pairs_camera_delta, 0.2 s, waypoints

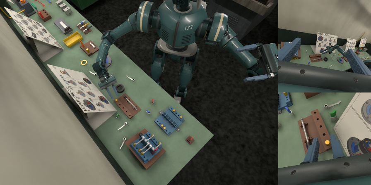R -161 20 1099, 43 87 26, -87 47 -16, 28. L 398 -108 644, -98 17 7, -15 -96 23, 110. Base. Camera 1062, -7 -44 -90

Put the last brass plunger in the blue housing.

R: position x=+0 y=+9 z=+12 rotation rx=+0.1 ry=-0.1 rz=+0.0 | L: position x=+0 y=+0 z=+0 | base forward=+0 left=+0 turn_left=+0.0
